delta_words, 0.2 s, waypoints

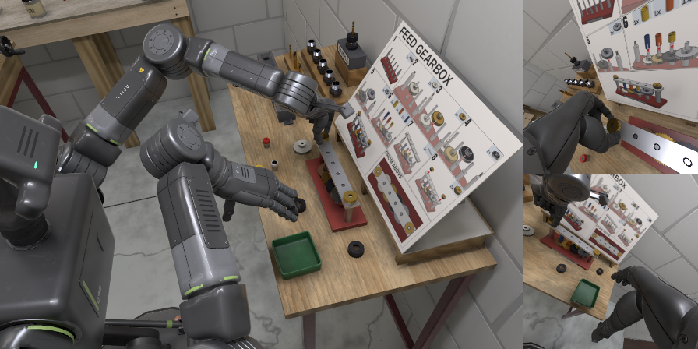R -64 571 423, 0 100 0, 99 0 14, 96, tips 15 -12 123, 21 106 124, 4 106 125, -13 107 122, -28 104 102. L 85 671 717, 0 100 -1, -50 0 -87, 12, tips 14 -27 124, 15 -65 125, 7 -43 64, -10 -41 57, -21 -41 52. Base. Camera 782, -8 74 66, 99 10 0

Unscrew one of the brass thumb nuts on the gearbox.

R right 0 tipaway 0 L near 1 ccw 20 close 12t502488497i502515495m500500499r500500500l500500500 B500500500
